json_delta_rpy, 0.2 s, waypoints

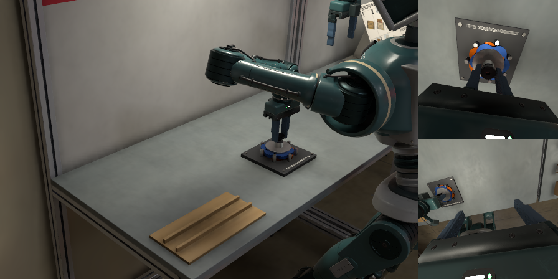R 339 -200 331, -1 0 -100, 0 -100 0, 110. L 345 75 75, -1 0 -100, 9 100 0, 30. Base. Camera -495 1285 818, 61 -65 -46, -72 -69 3

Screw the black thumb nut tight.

{"right": {"position": {"x": 0.2, "y": 0.3, "z": -0.1}}, "left": {"position": {"x": 0.9, "y": 0.2, "z": -1.0}, "rotation": {"roll": 0.2, "pitch": -0.4, "yaw": -28.0}, "grip": 0.01}, "base": {"forward": -0.1, "left": 0.0, "turn_left": 0.0}}
